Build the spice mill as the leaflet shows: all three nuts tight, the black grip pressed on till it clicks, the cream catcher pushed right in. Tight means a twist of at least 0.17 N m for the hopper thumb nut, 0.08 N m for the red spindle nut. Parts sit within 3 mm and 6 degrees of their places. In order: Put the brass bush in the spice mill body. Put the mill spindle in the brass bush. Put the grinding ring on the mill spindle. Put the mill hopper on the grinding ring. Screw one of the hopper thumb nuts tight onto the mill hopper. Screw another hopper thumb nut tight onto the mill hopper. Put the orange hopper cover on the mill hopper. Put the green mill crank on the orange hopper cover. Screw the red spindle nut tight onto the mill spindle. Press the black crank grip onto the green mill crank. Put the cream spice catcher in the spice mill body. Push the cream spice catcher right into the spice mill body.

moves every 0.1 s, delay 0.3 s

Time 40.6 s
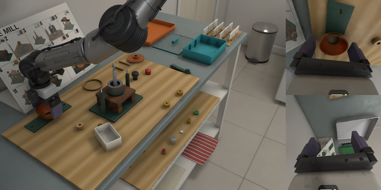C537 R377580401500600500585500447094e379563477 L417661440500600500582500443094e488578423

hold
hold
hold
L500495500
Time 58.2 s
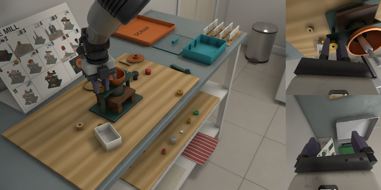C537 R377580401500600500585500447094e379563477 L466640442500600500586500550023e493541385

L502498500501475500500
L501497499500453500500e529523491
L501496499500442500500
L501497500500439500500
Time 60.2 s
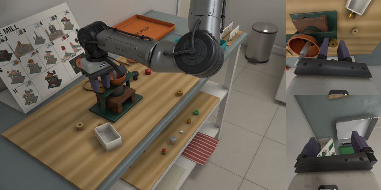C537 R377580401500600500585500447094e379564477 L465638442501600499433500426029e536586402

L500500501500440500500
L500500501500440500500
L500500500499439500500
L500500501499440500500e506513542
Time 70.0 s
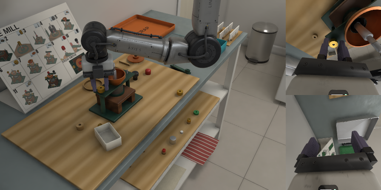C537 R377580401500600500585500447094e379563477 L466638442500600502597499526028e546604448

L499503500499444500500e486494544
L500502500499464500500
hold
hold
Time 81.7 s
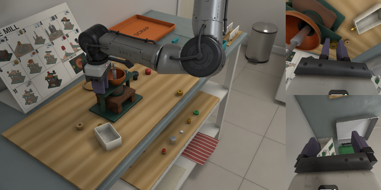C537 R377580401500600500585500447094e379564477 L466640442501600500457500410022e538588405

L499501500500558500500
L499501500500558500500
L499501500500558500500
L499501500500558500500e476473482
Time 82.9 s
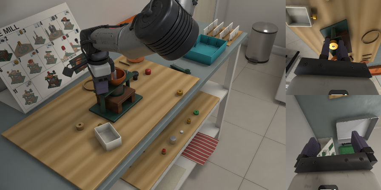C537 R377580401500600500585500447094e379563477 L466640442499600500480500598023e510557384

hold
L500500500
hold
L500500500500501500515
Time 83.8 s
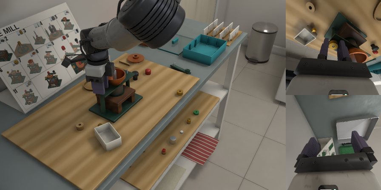C537 R377580401500600500585500447094e379563478 L466640442499600500521500598032e505553383

L502472501500492500500
L507460502500483500500
L515458506500475500500
L524465510500472500500
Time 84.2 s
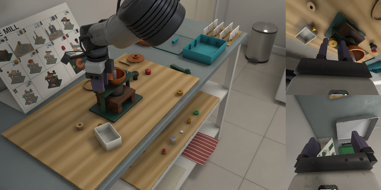C537 R377580401500600500585500447094e379563478 L465636442499600500519500598031e505551382

L533478514500469500500
L540490517500466499500
L543500519500464499500
L543508519500463499500
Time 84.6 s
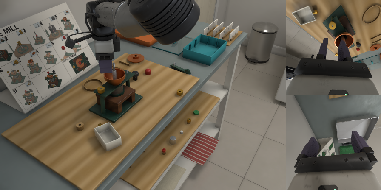C537 R377580401500600500585500447094e379563478 L473620445499600500484500599031e511548378

L541513517500464500500e545539515
L539516516500464500500
L538519516500463500500
L536520516500463500500
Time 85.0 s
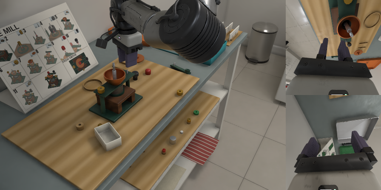C537 R377580401500600500585500447094e379563478 L492621453499600500432500573031e530564382

L536522515500464499500
L536523515500464499500
L535525515500464500500
L535527515500464501500
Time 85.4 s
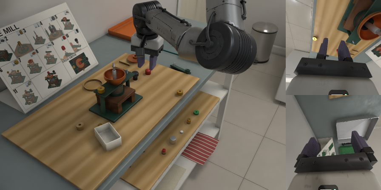C537 R377580401500600500585500447094e379563477 L506629459500600500406500534031e546574389

L536530515500464500500
L538533516500465500500
L535535515500468500500
L531535513500472500500e528501523
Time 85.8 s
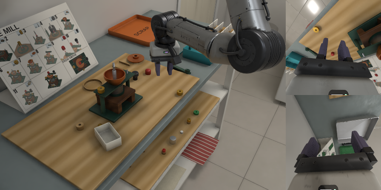C537 R377580401500600500585500447094e379563477 L521640466500600500402500481031e567581400

L522532509500479501500e517502517
L511527505500489501500
L503518501500496500500
L500507500
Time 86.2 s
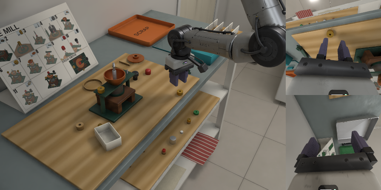C537 R377580401500600500585500447094e379563477 L535654472500600500419500441031e584582412

L500501500
hold
hold
L500505499
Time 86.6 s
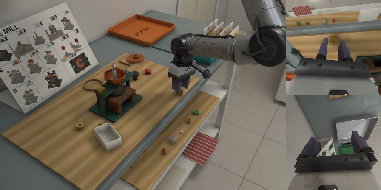C537 R377580401500600500585500447094e379564477 L537661472500600500424500436031e585583415

L500510499
L500512499
L500511500
L500507500
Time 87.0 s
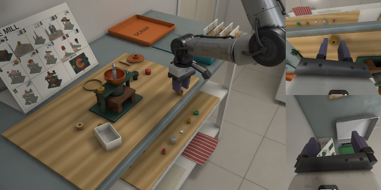C537 R377580401500600500585500447094e379564477 L537663472500600500423500436031e585584415

hold
hold
hold
L500500500500500500483
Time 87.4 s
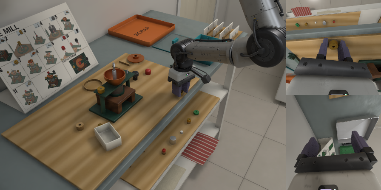C537 R377580401500600500585500447094e379564477 L537666472500600500423500436031e584584416

hold
hold
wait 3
L500495500
L500488500
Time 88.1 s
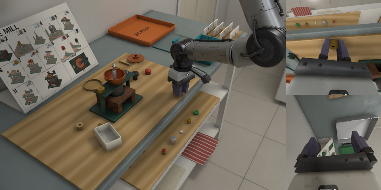C537 R377580401500600500585500447094e379564477 L537666472500600500423500436024e584584416

L500482500
L500481500
L500486500
L500494500
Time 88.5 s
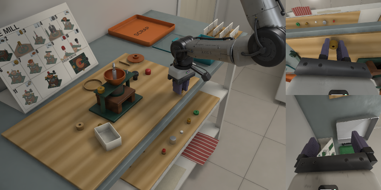C537 R377580401500600500585500447094e379564477 L537662472500600500423500436024e585584415

hold
L500500500
hold
L497495500500497500500
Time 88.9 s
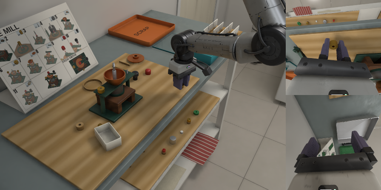C537 R377580401500600500585500447094e379564477 L537658472500600500423500436024e587582414

L493486500500492500500
L483477500500483500500e498502502
L472471500500473500500
L464470500500467500500
L462473500500464500500
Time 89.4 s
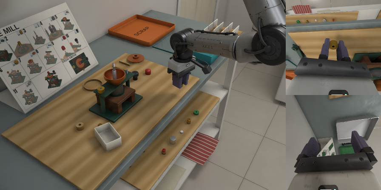C537 R377580401500600500585500447094e379563477 L535654472500600500429500430024e587583415

L462477500500463500500
L463479500500463499500
L463480499499463499500e480519525
L462481499499463500500e477519526
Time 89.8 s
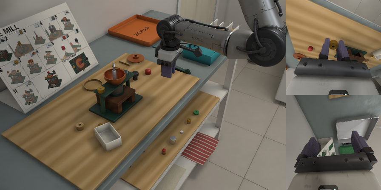C537 R377580401500600500585500447094e379563477 L522643472500600500464500407024e584587420

L459483500500463500500e473519530
L456484500500464500500
L457489500500468500500
L464496500500476500500
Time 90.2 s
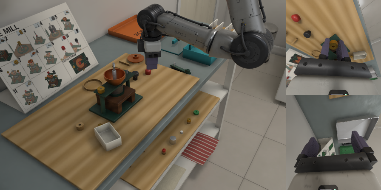C537 R377580401500600500585500447094e379563477 L506634472501600500518500402024e576595430

L476506500499485500500
L489514500499492500500
L497514499
L500507499
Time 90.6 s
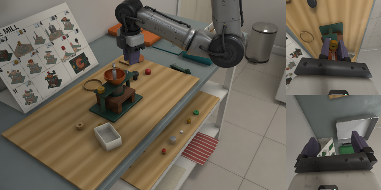C537 R377580401500600500585500447094e379563477 L489630472501600501559500420024e563601444

hold
hold
hold
hold
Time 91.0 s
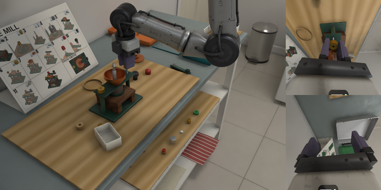C537 R377580401500600500585500447094e379563477 L486635471501600500565500424024e562602446

L500502500
L500505500
L500506500
L500506500
L500506500501500501500
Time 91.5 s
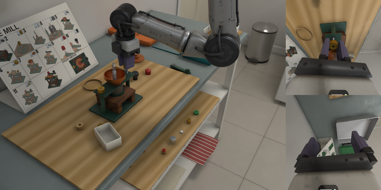C537 R377580401500600500585500447094e379563477 L486635472501600500565500424024e562602446

L500505500
hold
hold
hold
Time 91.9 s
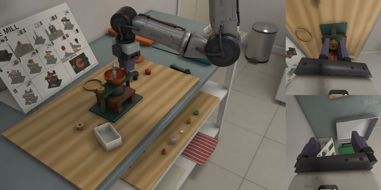C537 R377580401500600500585500447094e379563477 L486638472501600501565501424024e563602446

L500503500
L500506500499504500500
L499505500500524500500
L499501500500546500500e483496462
L499501500500558500500
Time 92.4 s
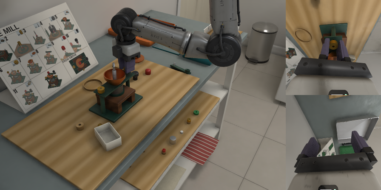C537 R377580401500600500585500447094e379563477 L486639472501600501563500423024e563602445

L498501500500561500500
L498501500500562500500
L498501500500562500500e469487459
L498501501500562500500
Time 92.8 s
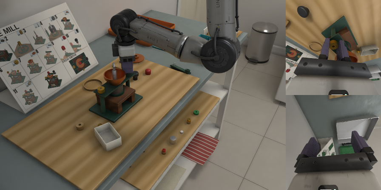C537 R377580401500600500585500447094e379563477 L486639472501600500494500400024e555599429

L498501501500561500500
L498501501501561501500
L498501501501562500500
L499501501500562500500
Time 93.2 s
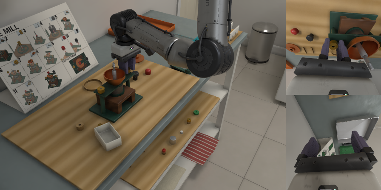C537 R377580401500600500585500447094e379564477 L486639471501600499419500442024e542593413

L499501501500562500500e457474476
L499501501500561500500
L499501501500561500500
L499501501500562500500
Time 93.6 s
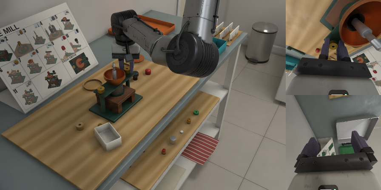C537 R377580401500600500585500447094e379564477 L486639471500600499401500515024e531587404

L500501501500562500500
L500501501500562500500
L500501501500561500500
L500501500500560500500e463472503
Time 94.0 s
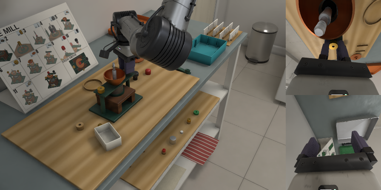C537 R377580401500600500585500447094e379563477 L486640472499600499459500591024e508572396

L500501500500559500500e480485503
L500501500500559500500e488491502
L500501500500558500500e482486505
L500501500500559500500e468475511
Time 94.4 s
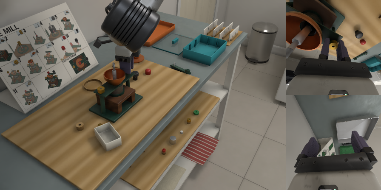C537 R377580401500600500585500447094e379563477 L486640472499600500533500594024e494562397

L500501500500559500500e470477512
L500501499500541500500e485488506
L500501499500517500500
hold
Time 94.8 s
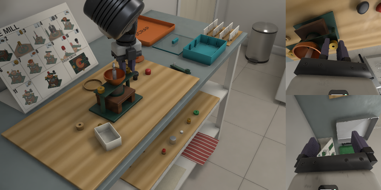C537 R377580401500600500585500447094e379563477 L486640472499600501593500536024e486555399

hold
L499501499500500500514
L499501499500500500505
hold
hold
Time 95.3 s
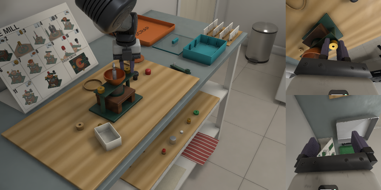C537 R377580401500600500585500447094e379563477 L486640472499600501599500511024e482552401

hold
L500500500
L500499500500490500500
L500498500500468500500e525519489
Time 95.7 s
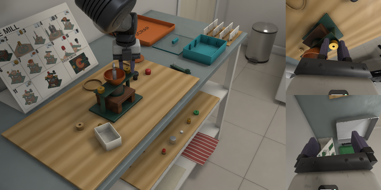C537 R377580401500600500585500447094e379564477 L486640472499600501599500511029e481552401

L500496499500449499500
L500496499500441499500e555540486
L500497501500440500500e564547493
L502499500499440500500
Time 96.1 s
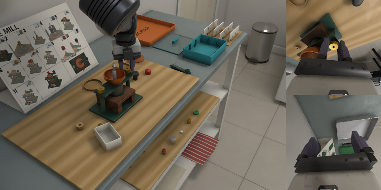C537 R377580402500600500585500447094e379563477 L486639472499600501595500530029e486555399

L501500499499440500500
L499500500500440501500e547532512
L500500500500441501500
L501500501500441500500
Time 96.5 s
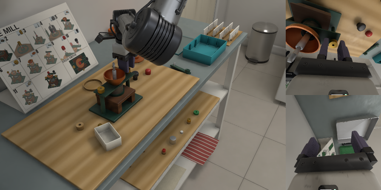C537 R377580401500600500585500447094e379564477 L486638472500600500528500596029e513575396

L500500500499440500500
L500501500499440500500e533521522
L501501500500441500500
L500500500500441500500
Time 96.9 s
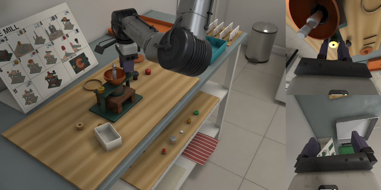C537 R377580401500600500585500447094e379564477 L486638472499600500454500589029e527584402

L500500501500440500500
L500500501499440500500
L500500500499441500500
L500500500499441500500
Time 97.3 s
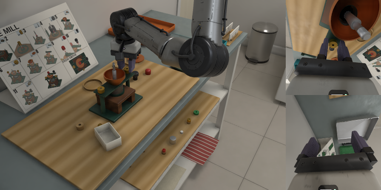C537 R377580401500600500585500447094e379564477 L486638471501600500402501522029e542593412

L500500501500441501500
L500500501500441501500
L500500500500440500500
L499500501500440500500
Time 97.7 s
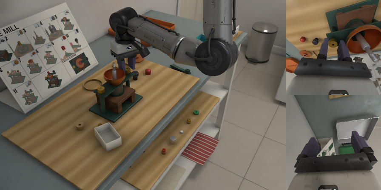C537 R377580401500600500585500447094e379564477 L486638471501600500421501439029e554599428

L499500501499442500500
L500500501499444500500e512499555
L500500500499445500500
L500500501500443500500
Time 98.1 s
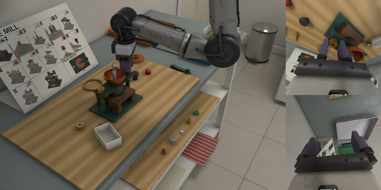C537 R377580401500600500585500447094e379564477 L486638472501600501496501400029e563602447

L499500500500442500500
L498500501499441500500
L498499501499441500500e494486554
L499499501499440501500
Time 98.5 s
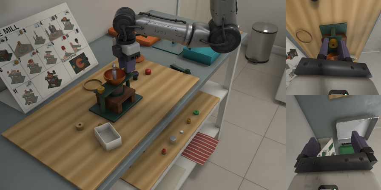C537 R377580401500600500585500447094e379563477 L486638472501600502578500437029e567600476

L499499499499440500500
L499500500499440500500e481478552
L498500500499441500500e482481540
L499501500499441500500e490489521
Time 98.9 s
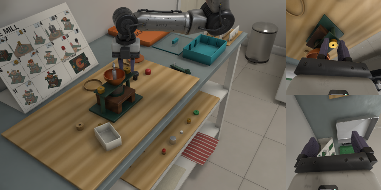C537 R377580401500600500585500447094e379563478 L486638472500600501600500508029e565595493

L499502500499441500500e496495508
L499504499499440500500e500499501
L499504500500446501500e501501498
L500502500500467501500e502502497
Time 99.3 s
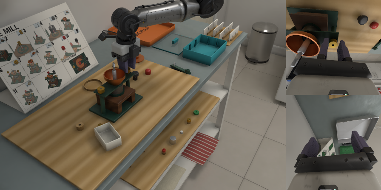C537 R377580401500600500585500447094e379563477 L486638472500600501558499582029e558587510

L501501500500488500500
hold
hold
L500501500500501500485
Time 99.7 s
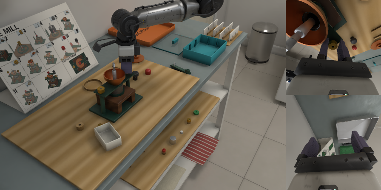C537 R377580401500600500585500447094e379564477 L486639472499600500488500599029e558587510

hold
hold
L500501500
hold
hold
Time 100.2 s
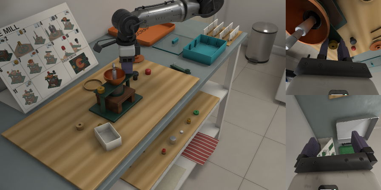C537 R377580401500600500585500447094e379563477 L486639472499600499488500599028e558587510

L500501500500505500500
L500501500500526500500e511512477
L500501500500548500500
L500501500500559500500e519523446
